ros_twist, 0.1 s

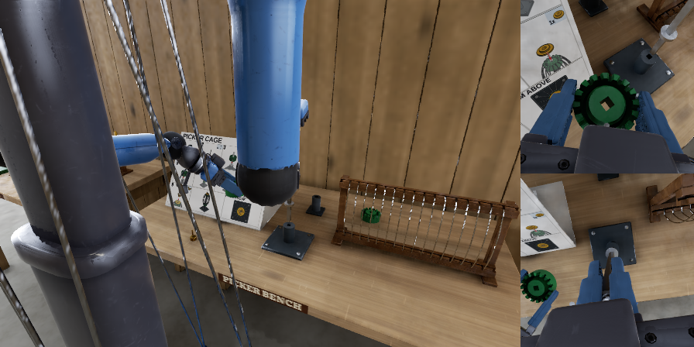R 380 -155 1072, 31 -2 -95, -5 -100 0, 11. L 347 6 933, 49 -56 -67, -75 -66 0, 64. Base. Camera -331 -381 1309, 84 38 -40, 40 -92 -3

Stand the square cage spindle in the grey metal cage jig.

right_twist: {linear: {x: 0.001, y: 0.002, z: -0.025}, angular: {x: 0.00, y: 0.00, z: 0.00}}
right_gripper: {position: 0.000}
left_twist: {linear: {x: 0.000, y: 0.000, z: 0.000}, angular: {x: 0.00, y: 0.00, z: 0.00}}
left_gripper: {position: 0.054}
cmd_vel: {linear: {x: 0.000, y: 0.000}, angular: {z: 0.00}}
